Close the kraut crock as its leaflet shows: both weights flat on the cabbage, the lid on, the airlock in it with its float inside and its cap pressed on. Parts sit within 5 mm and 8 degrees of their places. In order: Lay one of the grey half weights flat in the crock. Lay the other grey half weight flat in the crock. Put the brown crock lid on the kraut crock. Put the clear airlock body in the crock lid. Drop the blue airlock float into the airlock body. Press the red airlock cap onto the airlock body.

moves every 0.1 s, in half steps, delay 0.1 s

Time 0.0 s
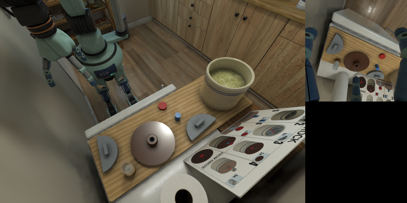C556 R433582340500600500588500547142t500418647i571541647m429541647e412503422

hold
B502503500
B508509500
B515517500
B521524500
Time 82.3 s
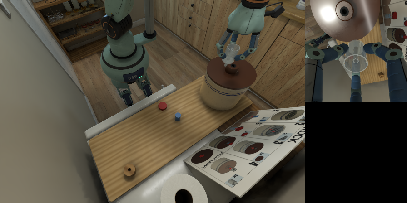C556 R567581354500600500471500404032t500476646i520512646m479511646e494516403

R551498541
R544500537
R532510528
R520522516
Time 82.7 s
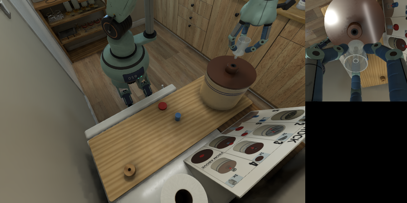C556 R578582364500600500471500404032t500476646i520512646m479511646e501519405

R509524507
R501522502
R500516500
R501510498
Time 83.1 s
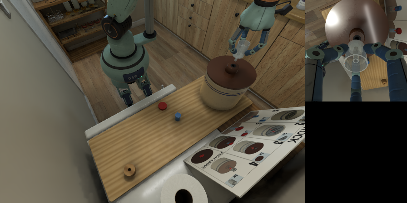C556 R579586365500600500471500404032t500476646i520512646m479511646e502520405

hold
hold
hold
R500504500
R500510500
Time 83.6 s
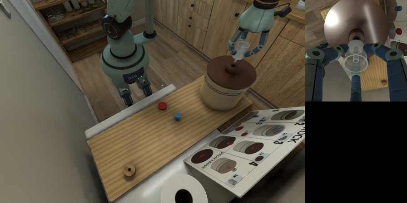C556 R579587364500600500471500404032t500476646i520512646m479511646e502520405

R500514500
R500516500
R500516500
R500514500
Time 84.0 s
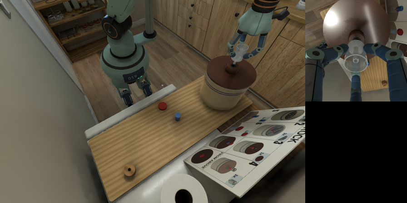C556 R579590364500600500471500404032t500476646i520512646m479511646e502520405

R500510500
R500508500
R500508500
R500510500
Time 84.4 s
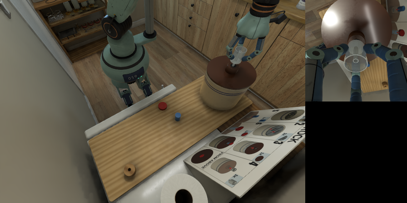C556 R579592364500600500471500404032t500476646i520512646m480511646e502520404

R500512500
R498506499
R498502499
hold
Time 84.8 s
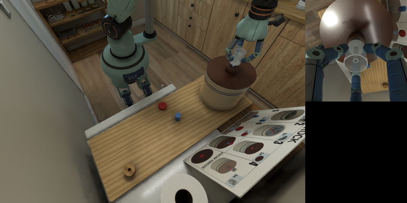C556 R579594364500600500471500404032t500476646i520512646m480512646e502520404

hold
R500504500
R500508500
R500508500
R500508500
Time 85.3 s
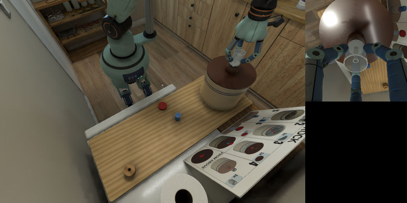C556 R579595364500600500471500404032t500476646i521512646m480512646e503521404

R500510500i477486487m524488487
R500510500
R500510500
R500508500
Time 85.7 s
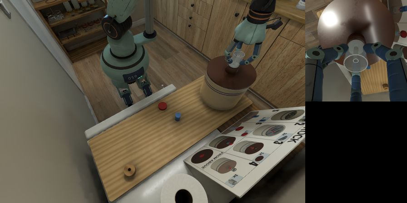C556 R579597364500600500471500404032t500476646i521511646m480512646e503521404

R500506500
R500508500
hold
R499506502
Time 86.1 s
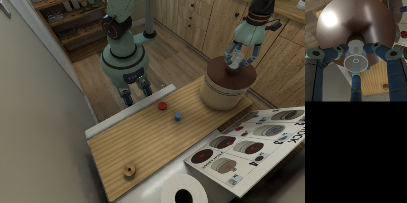C556 R579598364501600500471500404032t500476646i521511646m480512646e503521404

hold
hold
R500508500
R500510500
R499512502
hold
R500512500t500518492i476487487m523486487
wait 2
R500510500
R500506500
R500502500
R500500500
